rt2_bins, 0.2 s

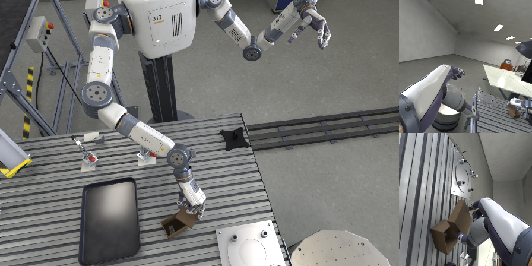R 758 -247 113, 25 -51 -82, 86 50 -5, 41, tips 15 15 122, 15 95 127, 6 45 62, -10 43 55, -22 42 51. L 502 387 450, 41 -78 -47, -89 -23 -39, 96, tips 15 12 123, 21 -106 124, 4 -106 125, -13 -107 122, -28 -104 102. Base. Camera 990 -350 1001, -48 29 -83, 49 87 2

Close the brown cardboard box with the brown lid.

0 128 107 129 129 135 100 187 128 128 128 128 128 128 128 128 128 128 128 128 128 128 128 128 128 128 128 128 128 0 128 128 128 128 128 128 128 128 128 128 128 128 128 128 128 128 128 128
